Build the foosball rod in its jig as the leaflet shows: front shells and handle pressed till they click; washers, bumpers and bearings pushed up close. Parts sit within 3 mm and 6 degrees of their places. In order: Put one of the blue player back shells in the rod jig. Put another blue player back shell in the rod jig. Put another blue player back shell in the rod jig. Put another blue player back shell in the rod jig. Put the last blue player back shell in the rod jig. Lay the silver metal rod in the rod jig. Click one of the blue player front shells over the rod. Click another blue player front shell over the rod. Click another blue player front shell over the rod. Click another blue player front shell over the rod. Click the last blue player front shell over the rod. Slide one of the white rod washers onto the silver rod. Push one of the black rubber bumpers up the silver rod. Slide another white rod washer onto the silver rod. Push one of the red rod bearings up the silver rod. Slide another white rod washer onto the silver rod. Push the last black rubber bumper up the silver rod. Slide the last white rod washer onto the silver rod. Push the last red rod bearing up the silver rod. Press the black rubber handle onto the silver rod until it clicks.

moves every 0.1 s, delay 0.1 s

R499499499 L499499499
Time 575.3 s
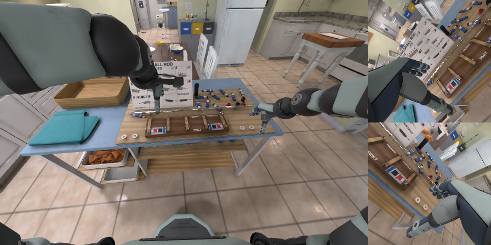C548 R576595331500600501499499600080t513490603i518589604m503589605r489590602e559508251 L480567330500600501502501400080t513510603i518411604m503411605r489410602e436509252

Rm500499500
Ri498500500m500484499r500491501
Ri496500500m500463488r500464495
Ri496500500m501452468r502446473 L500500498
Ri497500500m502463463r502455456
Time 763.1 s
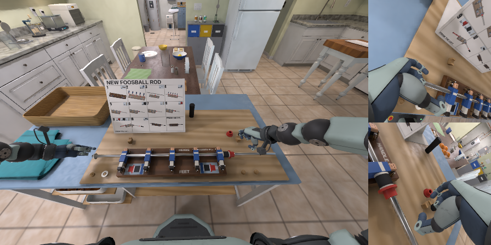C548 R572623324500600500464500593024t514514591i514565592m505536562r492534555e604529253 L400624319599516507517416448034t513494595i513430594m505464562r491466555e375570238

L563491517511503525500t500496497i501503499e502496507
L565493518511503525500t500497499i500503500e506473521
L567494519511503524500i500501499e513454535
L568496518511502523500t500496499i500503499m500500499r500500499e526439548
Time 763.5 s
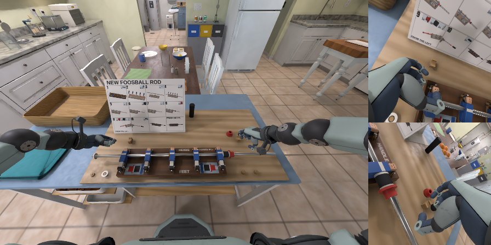C548 R572623325500600500464500593024t514514591i514565592m505536562r492534555e604529253 L427622327587548507541436435026t513488591i513434592m505464562r491466555e375569240

L568499518511502523500t500499500i500501500m500499500r500500501e541438560
L567501518511502523500t500499500i500502500m500500499r501500500
L566504517511503523500t501501500i500499500m500500501r500500501
L564505517511503523500t501500500
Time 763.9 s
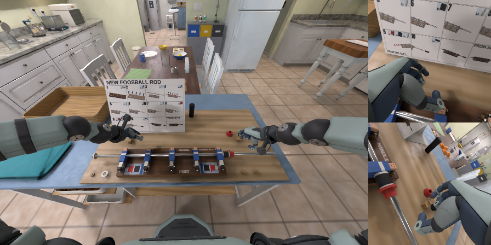C548 R572623324500600500464500593024t514514591i514565592m505536562r492534555e604529253 L454622335566573514556464425023t513486590i513436591m505463562r492466555e391545263

L560506516511503521500i500499500
L555506514510502519500
L544506510508502515500
L530505506506501510500
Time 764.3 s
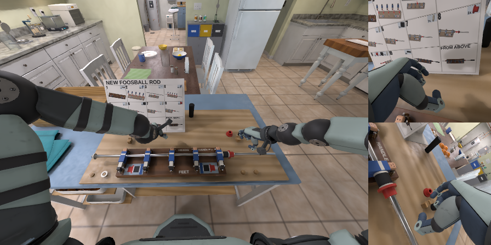C548 R572623324500600500464500593024t514514591i514565592m505536562r492534555e603528252 L478625342543587523559493419024t514486590i513435591m505464563r491466556e429533284

L514502503503501506500
L503501501501500502500
hold
hold
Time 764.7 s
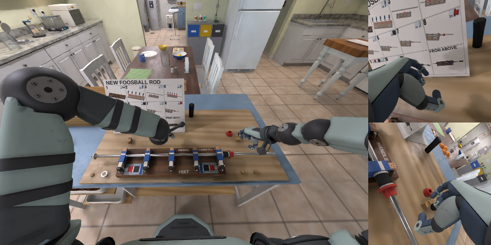C548 R572623324500600500464500593024t514514591i514565592m505536562r492534555e603528253 L484627343537589527559500419024t514486590i513435591m505464563r491466556e444534288

L500499499
hold
L499499499
L497499499
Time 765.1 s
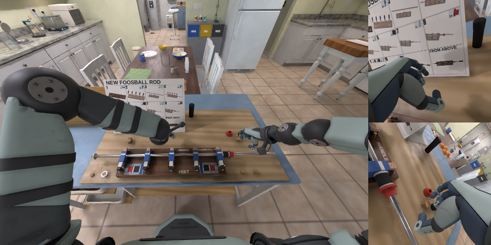C548 R572623324500600500464500593024t514514591i514565592m505536562r492534555e603528253 L484627343537589527559500419024t514486590i513435591m505464563r491466556e444534288

hold
hold
hold
B500499499
B501493492
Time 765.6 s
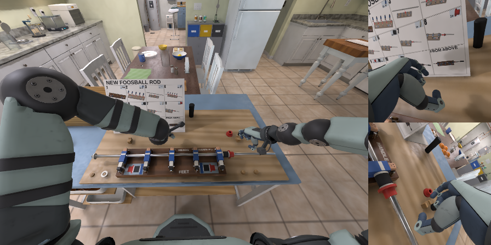C548 R572623324500600500464500593024t514514591i514565592m505536562r492534555e603528253 L484627343537589527559500419024t514486590i513435591m505464563r491466556e444534288

B503481481
B504468468
B505457457
L506499500 B505450450
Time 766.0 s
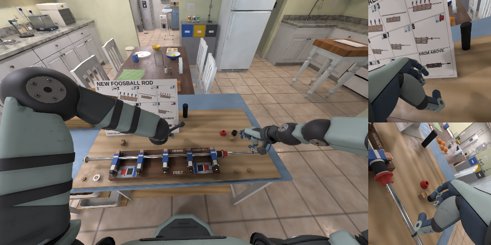C548 R573622324501600500464501593024t514514591i514565592m505536562r492534555e609529251 L485627343538589526559499419024t514486590i513435591m505464563r491466556e451534289

B505444445
B505443443
B505446445
B505450449
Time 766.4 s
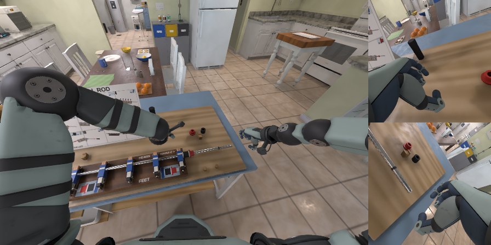C548 R572623324500600500464500593024t514514591i514565592m505536562r492534555e607528250 L483626343537589526559500419024t514486590i513435591m505464563r491466556e448534289

B505458458
B504469468
B502481480
B501493492
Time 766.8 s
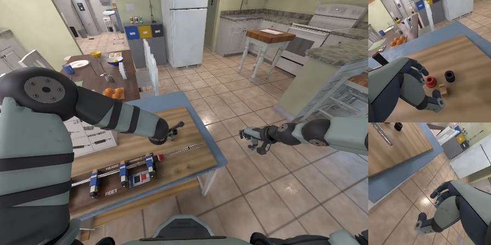C548 R571623324500600500464500593024t514514591i514565592m505536562r492534555e602528252 L482626343536589526559500419024t514486590i513435591m505464563r491466556e442534287

hold
hold
hold
hold
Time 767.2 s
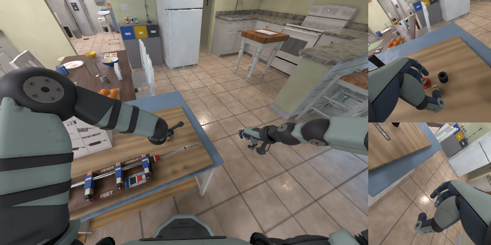C548 R572622324500600500464500593024t514514591i514565592m505536562r492534555e604528253 L483627344537589527559500419024t514486590i513435591m505464563r491466556e444534288

hold
hold
hold
L497505505
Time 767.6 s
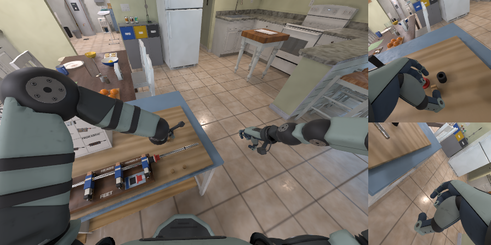C548 R572623324500600500464500593024t514514591i514565592m505536562r492534555e603528253 L483627343537589527559500419024t514486590i513435591m505464563r491466556e444534288

L498511513
L498518523
L497523529
L496520525
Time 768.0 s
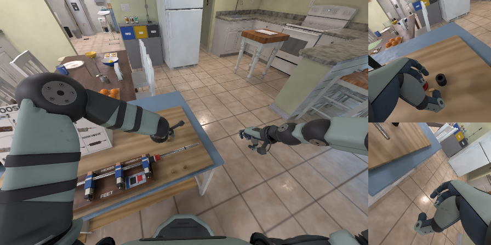C548 R572623324500600500464500593024t514514591i514565592m505536562r492534555e603529253 L483631349537589526559500419024t514486590i513435591m505464563r491466556e444538291

L496514517
L498506508
hold
hold
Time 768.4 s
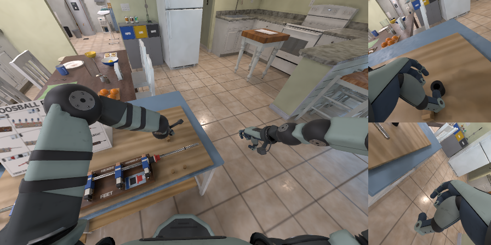C548 R572623324500600500464500593024t514514591i514565592m505536562r492534555e604528252 L482638357537589526559500419024t514486590i513435591m505464563r491466556e445545295

hold
L500503500
L501507500
L501512500
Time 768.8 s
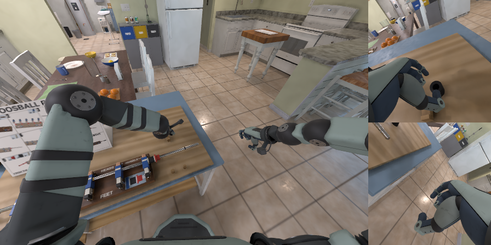C548 R572623324500600500464500593024t514514591i514565592m505536562r492534555e603529253 L482638358537589527559500419024t514486590i513435591m505464563r491466556e445545295

L501515500500499500500t500499500i500501500
L500512500t500495500i500505500
L499508500t501492500i501508501
L499504499t501489500i501510501
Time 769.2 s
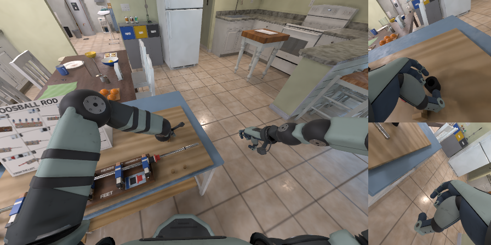C548 R572623324500600500464500593024t514514591i514565592m505536562r492534555e603528252 L483644358536589527559500419022t514485590i513436591m505464563r491466556e447550297

L499502499i501505500
Lt499502500i500501499
L499502499t499503499i501503498m500500499r500500499
Lt499500498i501507497m500500497r500500497
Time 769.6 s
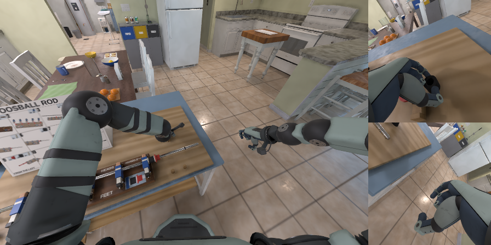C548 R572623324500600500464500593024t514514591i514565592m505536562r492534555e603528253 L483645359536589527559500420013t514479591i514442592m505463563r491466556e447550298

Lt500495498i501508497
L500500498i501506498m500500497
L500496498t501492498i501508498r500500498
L498492497500500499500m500500497r500500498
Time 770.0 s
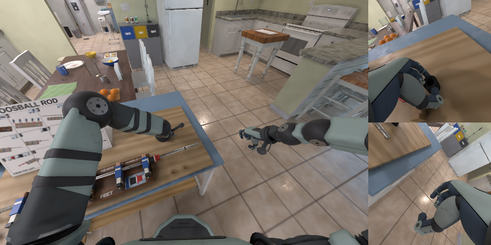C548 R572623324500600500464500593024t514514591i514565592m505536562r492534555e603528252 L483645358536589527559500420013t514480590i515444591m505463559r491466553e447550297

L491486495498498497500t501496498i501506498r500500498
L482482491496495494500t500498499i501504499m500500497r500500498
L468481485492491490500r500500498
L455483477487487485500r500499498
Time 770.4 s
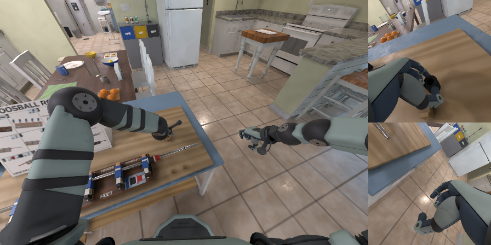C548 R572623324500600500464500593024t514514591i514565592m505536562r492534555e603528252 L480640356539588525562495422013t515479591i514444592m505463556r491466551e442546295

L445485472484484481500i501505498m500499499
R499499499 L439486468483482479500
L438487467482482479500t500497498i501506497r500499499
L437488466481482479500t500496498i501507497m500500499e433510451
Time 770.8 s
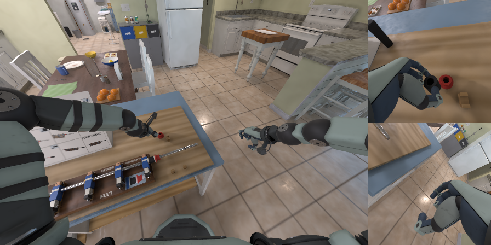C548 R572623324500600500464500593024t514514591i514565592m505536562r492534555e604529252 L456633344559579518572458445013t515479591i515444592m505463554r491465549e408541279

L438488467481482479500t500495498i501508497r500499499e440517448
L437488467482481479500m500500499r500499499
L437488467482482479500t500494497i501509496
L438489466481482479500r500500499
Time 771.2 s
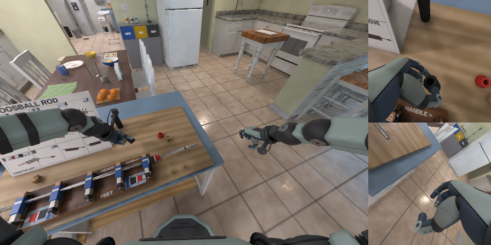C548 R572622324500600500464500593024t514514591i514565592m505536562r492534555e604529253 L433628332575564517566429475013t515479591i515444592m505463554r491464548e389547262

L438489466481482479500m500500499
L438488466481481479500
L439488466481481479500
L439488466481482479500
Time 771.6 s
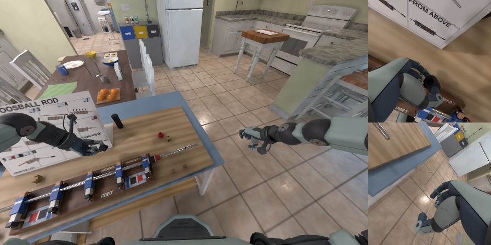C548 R572622324500600500464500593024t514514591i514565592m505536562r492534555e604529253 L405622316588540525537409516013t515479591i514444592m505462553r491464547e379557244

L443489468483483481500
L451489472485485484500
L464491480489489488500
L477493487493493492500
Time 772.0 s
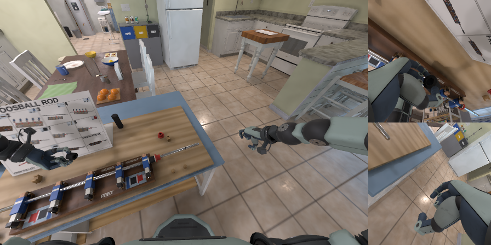C548 R572622325500600500464500593024t514514591i514565592m505536562r492534555e604529253 L382618304589524539505410543013t515479591i514444592m505462552r491464547e383553253

L489496493
L497497497499499499500t500497498i501506498
Lt500499499i501504499
Lm500500501r500500501
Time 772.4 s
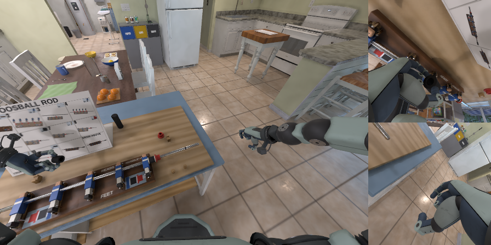C548 R572622324500600500464500593024t514514591i514565592m505536562r492534555e604529253 L378617302588521542498412547013t515479591i514444592m505462552r491464547e384553256

Lm500500502
hold
hold
L502499499
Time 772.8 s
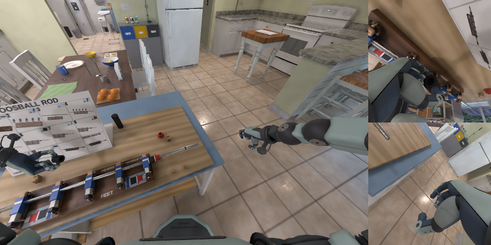C548 R572622324500600500464500593024t514514591i514565592m505536562r492534555e604528253 L378617302588521542498412547013t515479591i515444592m505463554r491464548e384553256

hold
hold
hold
B499503504
B498512516
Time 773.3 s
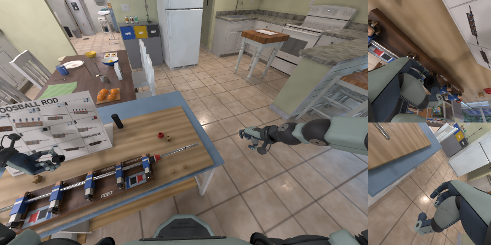C548 R572622324500600500464500593024t514514591i514565592m505536562r492534555e604529253 L378617302588521542499412547013t515479591i515444592m505462554r491464548e383553255

B495524533
L496502498 B492535549
B489544560
B488549567
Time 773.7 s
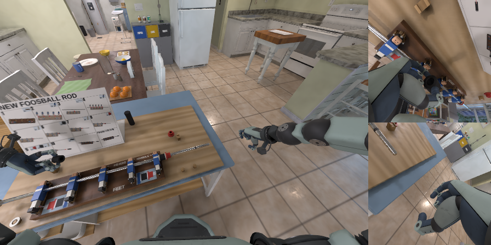C548 R571623324500600500464500593024t514514591i514565592m505536562r492534555e599528254 L377617302588521542499412547013t515479591i515444592m505462554r491464548e379553252

B487550568
B488545562
B490538554
B493528540
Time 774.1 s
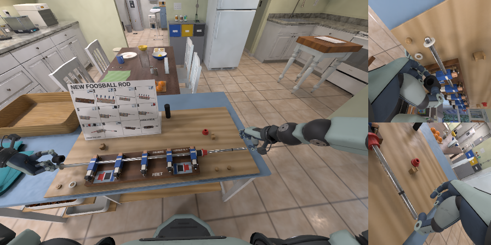C548 R573622324501600500464501593024t514514591i514565592m505536562r492534555e603529254 L379617302589520542498412547013t515479591i515444592m505462554r491464548e383553253

B497515522
hold
hold
hold
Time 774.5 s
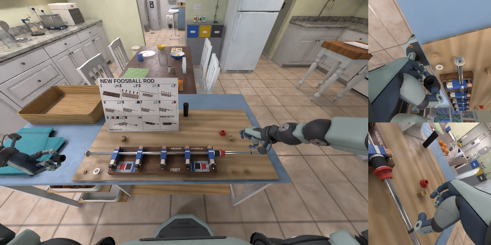C548 R573622325500600500464501593024t514514591i514565592m505536562r492534555e606529253 L379617303588521542498412547013t515479591i515444592m505462554r491464548e385552256

hold
hold
hold
hold
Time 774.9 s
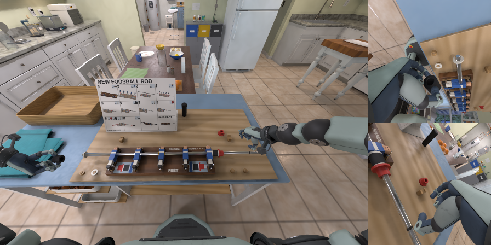C548 R572622324500600500464500593024t514514591i514565592m505536562r492534555e604528253 L378617302588521542499412547013t515479591i515444592m505462554r491464548e384553256

hold
L499505504
L495514510
L489526520
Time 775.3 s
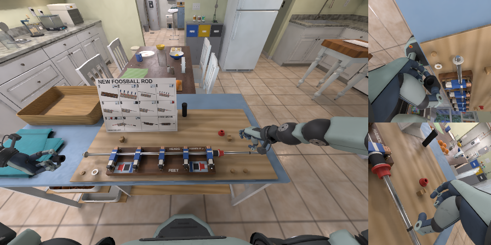C548 R572622324500600500464500593024t514514591i514565592m505536562r492534555e604529253 L378618303588521542499412547013t515479591i515444592m505462554r491464548e384554257

L486535527500500501500t500498499i500505498r500501501
L488536527t500497499i500506498
L494530523t501496498i501507497m500500499r500500499
L500519514501500500500t500495498
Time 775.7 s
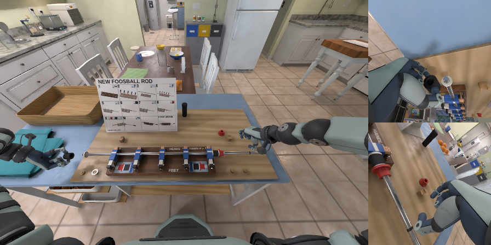C548 R572622324500600500464500593024t514514591i514565592m505536562r492534555e604528253 L373631313589521541499412547013t515479591i514444592m505462554r491465548e385567266

L504509507t500494498i501508497
L504502502t500495498i501507497m500500499
Lt500498498i501505498
Lr500500501
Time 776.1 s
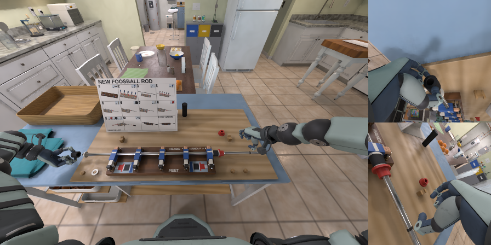C548 R572622324500600500464500593024t514514591i514565592m505536562r492534555e604529253 L373637318589521541499412547013t515479591i514444592m505462553r491464547e386574270

Lm500500501
hold
L503499499t499499499
L506499499500501500500
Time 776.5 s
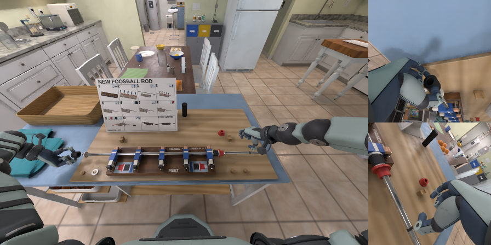C548 R572622324500600500464500593024t514514591i514565592m505536562r492534555e604528253 L373637318589521541499412547013t515479590i515444592m505462554r491464548e386574269

L510499499
L514498499500501500500
L517498499500501500500
L520499499
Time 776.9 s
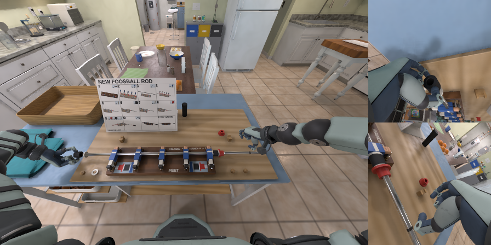C548 R572622324500600500464500593024t514514591i514565592m505536562r492534555e604528253 L377637318589521540500412547014t515480590i515444592m505462554r491464548e385570268

L528499499
L536499499
L543499499
L546499499
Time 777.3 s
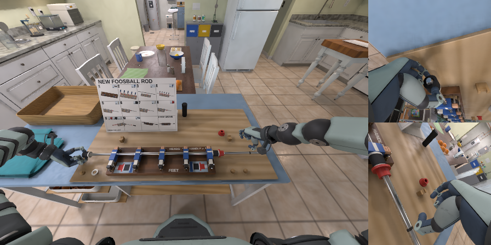C548 R572622324500600500464500593024t514514591i514565592m505536562r492534555e604528253 L390637318589521540500412547014t515480590i515444592m505462554r491464548e381568260

L544499500
L539498500t500497499
L530498500
L522499499t500498499i500504499
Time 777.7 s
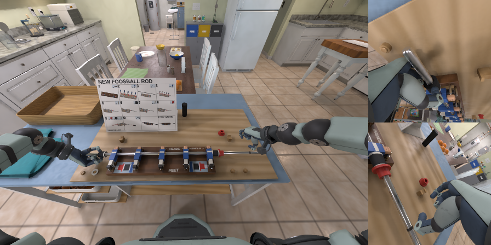C548 R572622324500600500464500593024t514514591i514565592m505536562r492534555e604529253 L408637318589521540500412547013t515480591i515444592m505462554r491464548e378570252

L514499499m500500501
L509499499
hold
Lt500497499i501505498
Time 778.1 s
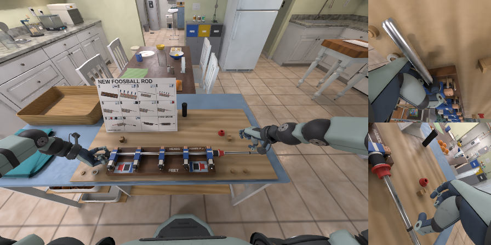C548 R572622324500600500464500593024t514514591i514565592m505536562r492534555e604529253 L412637318589521540500412547013t515479590i514444592m505462555r491464548e377571251

Li501506498m500500499
Lt499496498i501507497r500500499
Lt499496499i501506498
L503499498t499499500i500502500r500500499
Lt500501500i500499500m500500501r500500501
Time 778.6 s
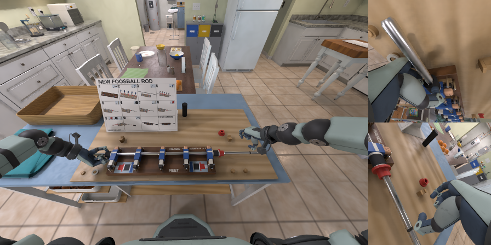C548 R572622324500600500464500593024t514514591i514565592m505536562r492534555e604528253 L413637318589521540500412547013t516479591i514444592m505462554r491464547e378571250

L502499498r500500501
L502498497t500502500i500499500
L501497494i500499500
L499495491t499504500i499497500
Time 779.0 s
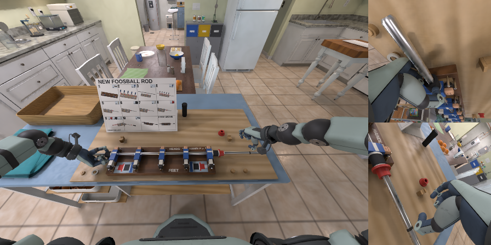C548 R572623324500600500464500593024t514514591i514565592m505536562r492534555e604529253 L413636317589521540500412547016t516481591i514442592m505462555r491464548e377571249

L495492487t498507500i499492500m500501502r500501502
L492487485t498505500i499493500m500501504r500501504
L491480485t499502500m500500505r500502505
L492476488500501501500m500500505r500501504
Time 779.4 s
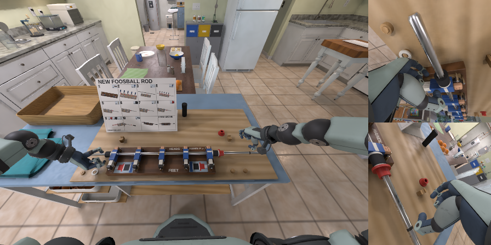C548 R572622324500600500464500593024t514514591i514565592m505536562r492534555e604529253 L410631312589521540499412547025t514487591i513435592m505463558r491465551e376572244

L496477492t500499500r500501504
L499481496m500500502
L501489498t499500500m500500501
L501495499m500500501
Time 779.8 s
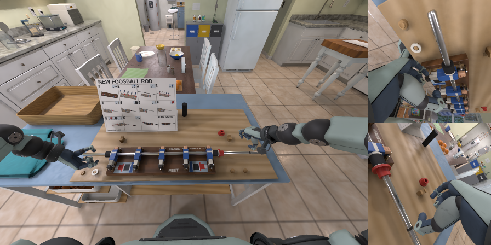C548 R572622325500600500464500593024t514514591i514565592m505536562r492534555e604529253 L408624310589522539501412547024t514486591i513435592m505463562r491466555e375571242

hold
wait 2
Lt500501503i500498504m500500504
Lt501507510i501490511m499496519
Lt501516513i503482513m499477537
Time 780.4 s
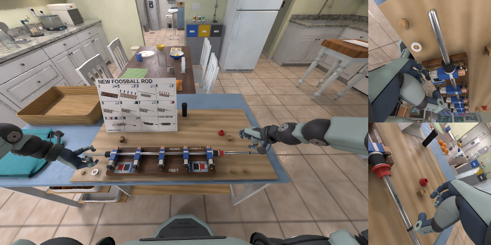C548 R572622324500600500464500593024t514514591i514565592m505536562r492534555e604529253 L408623310590521539501412547025t513487592i513434594m505464564r491466555e375571242

Lt499522509i504481508m500456538
Lt500517504i505487502m501452524
Lt499509500i504494499m501466507
Lt500504500i503498500m501483500
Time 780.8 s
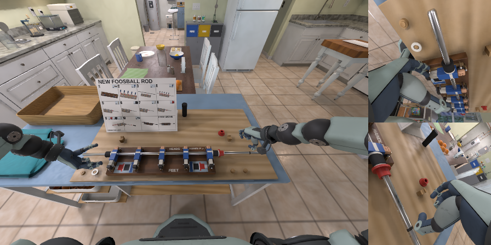C548 R572622324500600500464500593024t514514591i514565592m505536562r492534555e604529253 L408623310590521539501412547080t513509604i518412604m505416606r491466555e375571242

hold
hold
hold
L499500498500501504500t499492501i500506501m500504500
L498501497499503509500t499489501i500509501m500507500e503486505
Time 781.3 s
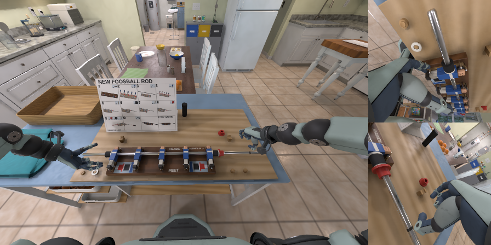C548 R572622324500600500464500593024t514514591i514565592m505536562r492534555e604529253 L408623310589522539501412547080t513510603i520411604m505410605r491466555e375571243

L497503496498506517500t500486501i500511501m500510500e506475509
L495504495497509525500t500488500i500510500m500511500e509466512
L494506493496511531500t500488500i500511500m500511500e515456515
L494507492496512535500t500494500i500510500m500512500e521452519
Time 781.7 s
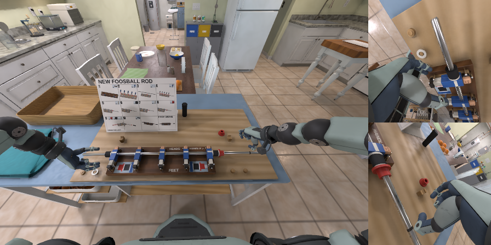C548 R572623324500600500464500593024t514514591i514565592m505536562r492534555e604529253 L406626308583548529531418548059t513495605i520424606m505422605r491466555e379557247

L494508491496513537500t500493500i500509500m500512500e525458523
L494509491495513536500i500504500m500505500e531460529
L494509491495513536500i500503500m500505500e536465535
L495509492496513536500t500497500m500502500e543470541
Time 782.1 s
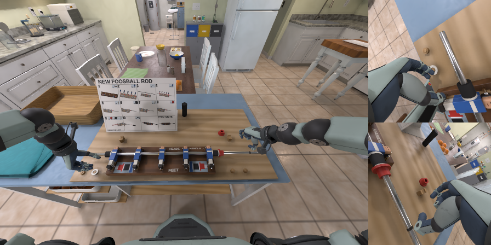C548 R572622324500600500464500593024t514514591i514565592m505536562r492534555e604528253 L402631304550586511575450543041t513487605i520434606m505433605r491466555e392540258

L496509492496512533500t500501500e547479543
L497508492497510528500t500498500i500502500m500501500e544489541
L498506494498507520500t499500500i500501500e538496533
L498504496498505513500t500499500e531497523
